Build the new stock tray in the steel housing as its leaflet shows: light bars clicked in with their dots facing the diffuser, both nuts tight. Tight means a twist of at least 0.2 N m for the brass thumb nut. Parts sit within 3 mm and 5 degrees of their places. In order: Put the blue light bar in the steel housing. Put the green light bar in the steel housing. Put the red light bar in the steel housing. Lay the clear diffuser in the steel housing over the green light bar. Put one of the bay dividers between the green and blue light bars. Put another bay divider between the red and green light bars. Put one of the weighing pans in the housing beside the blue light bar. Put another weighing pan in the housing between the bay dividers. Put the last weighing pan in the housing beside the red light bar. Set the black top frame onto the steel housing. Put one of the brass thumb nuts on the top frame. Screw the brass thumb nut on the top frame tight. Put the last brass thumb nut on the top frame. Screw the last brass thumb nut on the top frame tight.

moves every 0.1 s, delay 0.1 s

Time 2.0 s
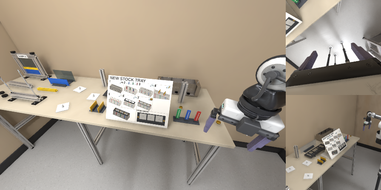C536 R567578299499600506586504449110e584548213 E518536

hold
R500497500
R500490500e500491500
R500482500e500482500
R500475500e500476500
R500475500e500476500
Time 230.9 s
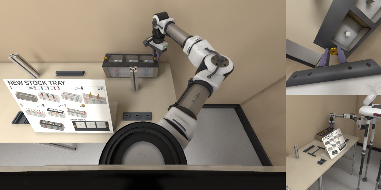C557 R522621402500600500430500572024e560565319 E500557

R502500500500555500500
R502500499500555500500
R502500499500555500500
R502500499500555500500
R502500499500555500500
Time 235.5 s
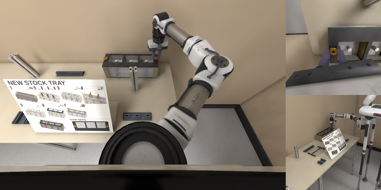C557 R522621401500600500402500480024e560566319 E500557

R501500500500549500500
R501500500500554500500
R501500500500554500500
R501500500500554500500e499501502
R501500500500554500500
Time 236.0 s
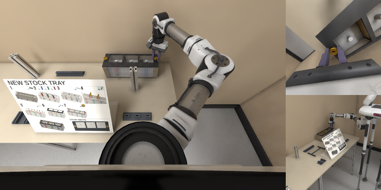C557 R522621402500600500416500554024e560564318 E500557

R501500500500555500500
R501500500500554500500
R501500500500554500500
R501500500500554500500
R501500500500555500500
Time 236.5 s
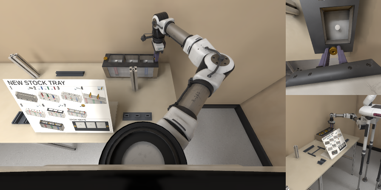C557 R523621401500600500495500600024e560564319 E500557

R501500500500555500500
R501500500500554500500
R501500500500541500500
R501500499500521500500
hold
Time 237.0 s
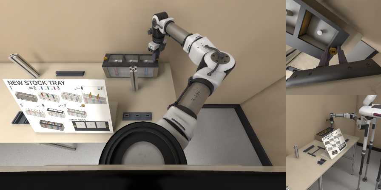C557 R523621401500600500572500570024e559562319 E500557

hold
R501500499500499500515
R501500499500499500509
hold
hold
hold
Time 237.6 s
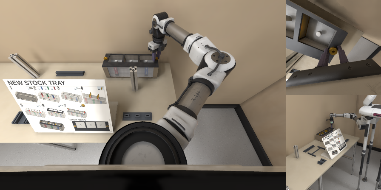C557 R523621401500600500579500562036e559562319 E500557

hold
hold
R500500501500487500500
R500500501500466500500
R500500500500451500500
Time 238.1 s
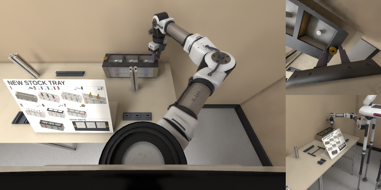C557 R523621401500600500570500571033e559562319 E500557

R500500500500446500500
R500500500500446500500
R500500500500446500500
R500500500500446500500
R500500500500446500500
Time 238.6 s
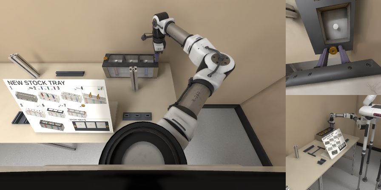C557 R523621402500600500484500599033e560564318 E500557

R500500500499445500500
R500500500499445500500
R500500500500446500500
R500500500500446500500
R500500500500446500500
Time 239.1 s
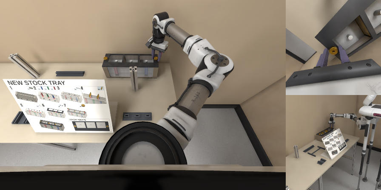C557 R522621402500600499410500543033e560565319 E500557

R500500500500446500500
R500500500500459500500
R500500500500479500500
hold
R500500500500500500467
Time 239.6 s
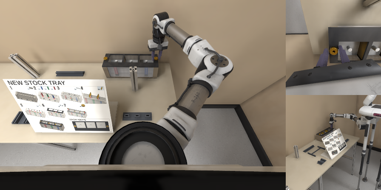C557 R522621402500600499402500479033e559565319 E500557

hold
hold
hold
hold
hold
hold
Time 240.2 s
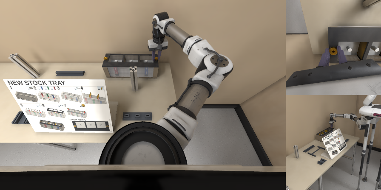C557 R522621402500600499402500479024e560565319 E500557

R501500500500513500500
R501500500500534500500
R501500500500549500500e500502501
R501500500500554500500
R501500500500555500500
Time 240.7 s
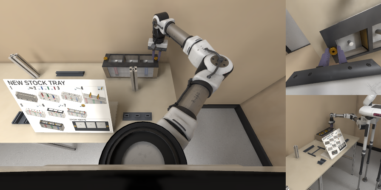C557 R522621402500600499404500527024e560566319 E500557

R501500500500555500500
R501500500500555500500
R501500500500555500500
R501500500500555500500
R501500500500555500500
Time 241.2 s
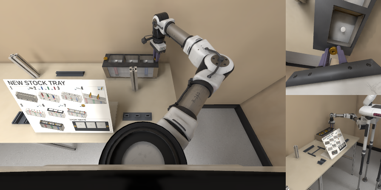C557 R523621402499600500467500594024e560565319 E500557

R501500500500555500500
R501500500500555500500
R501500500500555500500
R501500500500555500500
R501500500500542500500
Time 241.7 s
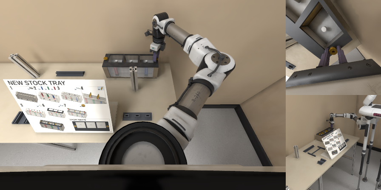C557 R523621401499600500558500581024e560563318 E500557

R501500500500521500500
hold
hold
R501500500500500500515
R501500500500500500509
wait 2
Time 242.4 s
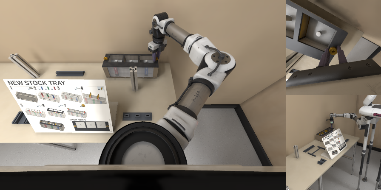C557 R523621401500600501578500562024e560562318 E500557

hold
hold
R500500500500495500500
R500500500500477500500
R500500500500458500500
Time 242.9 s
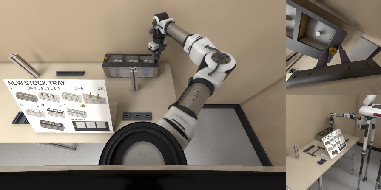C557 R523621401500600501577500564033e560562318 E500557

R500501500500448500500
R500501500500446500500
R500500499500446500500
R500500499500446500500
R500500500500445500500
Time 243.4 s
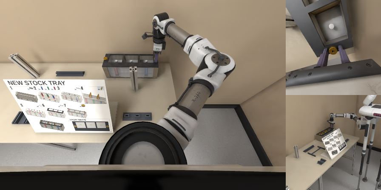C557 R523621401499600500503500600033e560564318 E500557

R499500500499445500500
R499500500500446500500
R499500500500446500500
R501500500500446500500
R500500501500446500500
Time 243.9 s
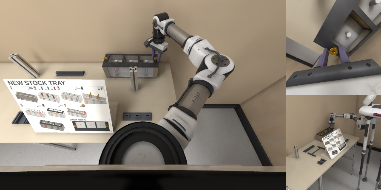C557 R523622402500600499420500560033e560565318 E500557

R500500500500446500500
R500500500500451500500
R500499500500469500500
hold
hold
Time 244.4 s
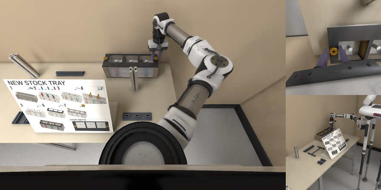C557 R522622402500600499401500484033e560566319 E500557

R500500500500500499467
hold
R500500500500500500500
hold
hold
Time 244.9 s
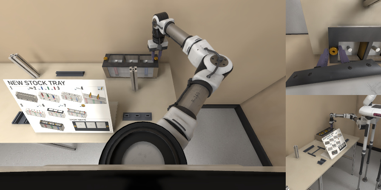C557 R522621402501600499402500479025e559565319 E500557

hold
R501500500500505500500
R501500500500523500500e501503499
R501500500500542500500
R500500500500553500500
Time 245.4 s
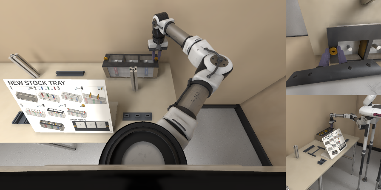C557 R522621402500600499400500492024e559566319 E500557

R500500500500555500500
R501500500500555500500
R501500500500554500500
R501500500500554500500
R501500500500554500500
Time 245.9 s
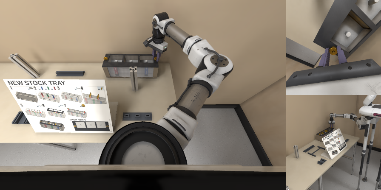C557 R522621402500600499435500576024e560565319 E500557

R501500500500554500500
R501500500500554500500
R501500500500555499500
R501500500500555499500
R501500500500554500500
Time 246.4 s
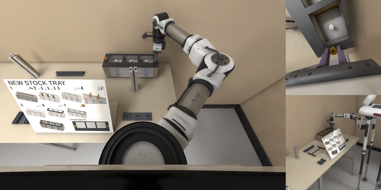C557 R523621401499600500524500597024e559564319 E500557

R501500500500549500500
R501500500500531500500
hold
R501500500500502500500
hold
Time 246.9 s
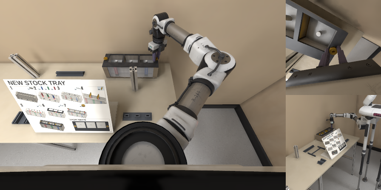C557 R523621401499600500578500563024e559562319 E500557

hold
R501500500500499500514
R501500500500499500509e500504501
hold
hold
hold
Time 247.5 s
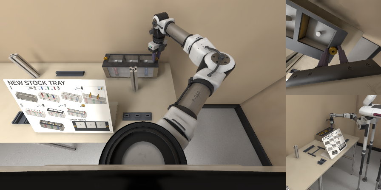C557 R523621401499600500578500562033e560563319 E500557

R499500499500500500500
R499501500500495500500
R500500500500477500500
R500500500500458500500
R500500500500448500500
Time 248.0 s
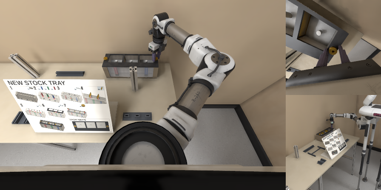C557 R523621401499600500570500571033e559563319 E500557

R500501500500446500500
R500500500500445500500
R500500500500445500500
R500500500500446500500
R500501500500446500500
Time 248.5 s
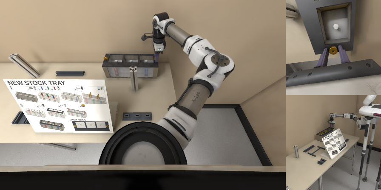C557 R523621401499600500483500599033e560564319 E500557

R500500500500446500500
R500500500500446500500
R500500500500446500500
R499500500500446500500
R500500500500446500500
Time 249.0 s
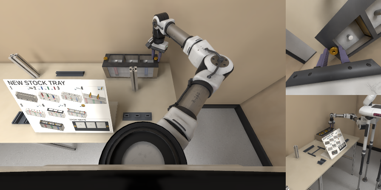C557 R522622402500600499410500544033e560565319 E500557

R500500500500450500500
R500500500500469500500
R500500500500488500500
R500500500
R500500500500500500467
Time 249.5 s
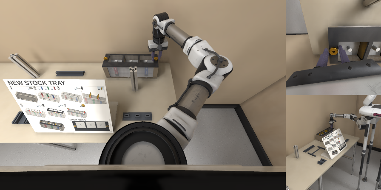C557 R522622402500600500402500479033e560566319 E500557

hold
hold
hold
hold
hold
R501500500500505500500
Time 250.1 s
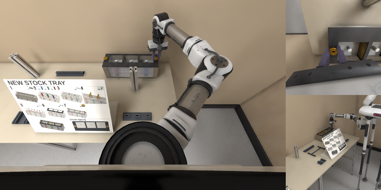C557 R522622402500600499402500479024e560566319 E500557

R501500500500524500500
R501500500500542500500
R500500500500552500500
R500500500500555500500
R500500500500555500500e500500500
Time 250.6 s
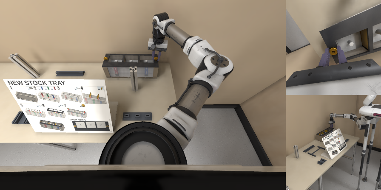C557 R522622402500600500404500527024e560565319 E500557

R501500500500554500500
R501500500500554500500
R501500500500554500500
R501500500500555500500
R501500500500555500500
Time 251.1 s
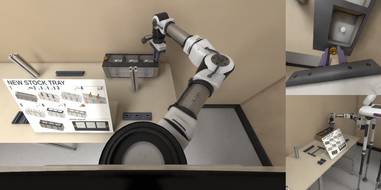C557 R523621402499600500467500594024e560564318 E500557

R501500500500554500500
R501500500500554500500
R501500500500554500500
R501500500500550500500e501501499
R501500500500531500500
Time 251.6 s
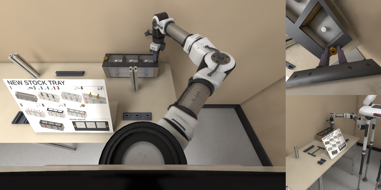C557 R523621401500600500558500581024e559562319 E500557

R501500500500512500500
hold
hold
R501500500500500500515
R501500500500500500509
hold
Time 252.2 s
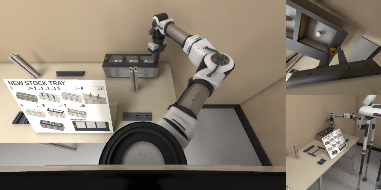C557 R523622401500600500579500562024e559564319 E500557

hold
hold
hold
R499500500500495500500
R499500500500476500500
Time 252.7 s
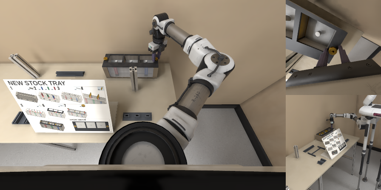C557 R523622401500600500578500562033e560564319 E500557

R500500500500457500500
R500500500500448500500
R500500500500446500500
R500500500500446500500
R500500500500446500500
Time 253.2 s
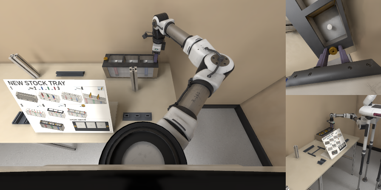C557 R523622401499600500512500599033e560564319 E500557

R500500499500446500500
R500500499500445500500
R500500500500445500500
R500500501500446500500
R500500500500446500500
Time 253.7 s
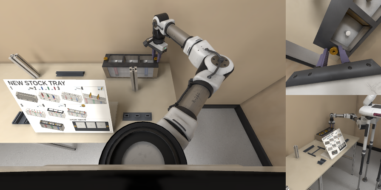C557 R523622402500600500426500567033e560565318 E500557

R500500500500446500500
R500500500500446499500
R500500500500451499500
R500500500500469500500
R500500500
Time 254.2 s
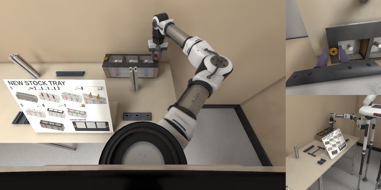C557 R522622402501600500401501484033e560566319 E500557

R500500500500498500500
R500500500500500500467
hold
hold
hold
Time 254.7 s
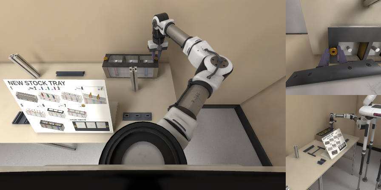C557 R522622402500600500402500479025e560566319 E500557

R500500500500505500500
R500500500500523500500
R500500500500542500500
R501501500500552500500
R501501500500554500500e500501500
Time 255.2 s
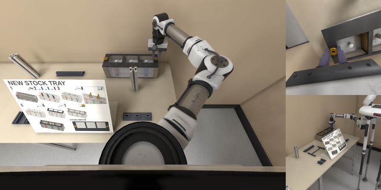C557 R522622402500600500402500518024e560566319 E500557

R501501500500555500500
R501501500500555500500
R501501500500554500500
R501501500500554500500
R501501500500554500500
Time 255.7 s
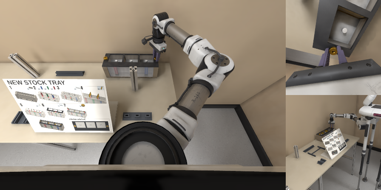C557 R523621402500600500450500587024e560564319 E500557

R501501500500555500500
R501501500500555500500
R501501500500554500500
R501501500500554500500e501501499
R501501500500550500500
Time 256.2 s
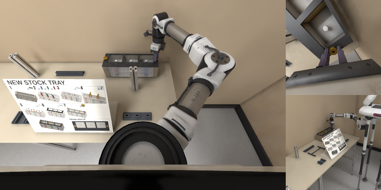C557 R523621401500600500550500587024e559563319 E500557

R501501499500531500500
R501501499500512500500
hold
hold
R500500500500500500500
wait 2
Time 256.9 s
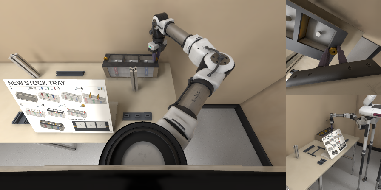C557 R523622401500600500579500562024e559563319 E500557

hold
R500500500500500500514
R500500500500500500509
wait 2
R500500500500497500500
R500500500500480500500
R501501499500460500500
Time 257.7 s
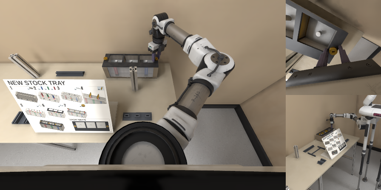C557 R523622401500600500578500563033e559563319 E500557

R501501499500448500500
R500500500500446500500
R500500501500446500500
R500500500500446500500
R500500500500446500500
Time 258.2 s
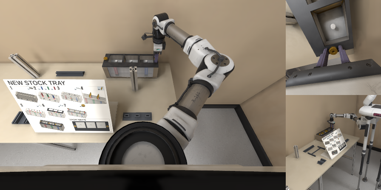C557 R523622401500600500497500600033e560564319 E500557

R500500500500446500500
R500500500500445500500
R500500500500445500500
R500500500500446500500
R500500500500446500500
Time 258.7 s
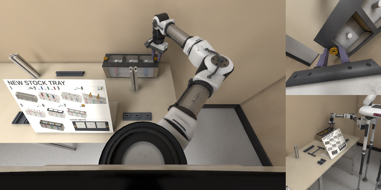C557 R523622402500600500416500555033e560565318 E500557

R500500500500446500500
R500500500500448500500
R500500500500465500500
R500500500500485500500
hold
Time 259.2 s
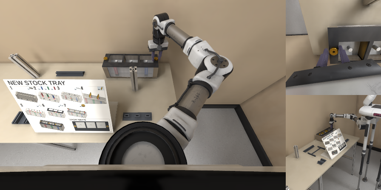C557 R522622402500600500402500480033e560566319 E500557

R500500500500500499467
hold
R499500500500500500500
hold
R501500500500503500500
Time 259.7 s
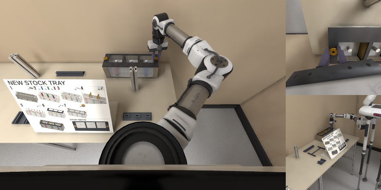C557 R522622402501600500402500479024e560566319 E500557

R501500500500519500500
R501500500500539500500
R501500500500552500500
R501500500500555500500
R501500500500555500500e501502499
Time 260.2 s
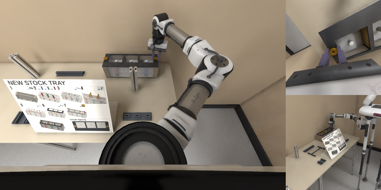C557 R522622402500600499403500524024e560565319 E500557

R501500500500554500500
R501500500500554500500
R501500500500555500500
R501500500500555500500
R501500500500555500500
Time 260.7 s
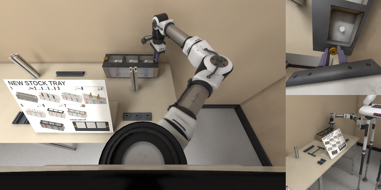C557 R523622402500600499472500596024e560566319 E500557

R501500500500555500500
R501500500500555500500
R501500500500555500500
R501500499500552500500
R501500499500535500500
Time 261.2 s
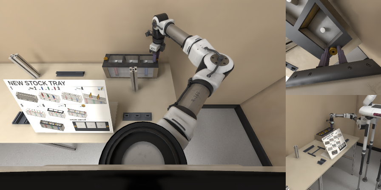C557 R523622401499600500563500578024e559564319 E500557

R501500499500515500500
hold
hold
R501500499500500500515
R501500499500500500509
hold
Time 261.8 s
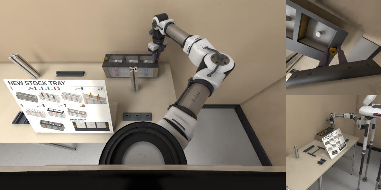C557 R523622401499600500579500562024e560564319 E500557

hold
hold
hold
R500500500500497500500
R500500500500480500500
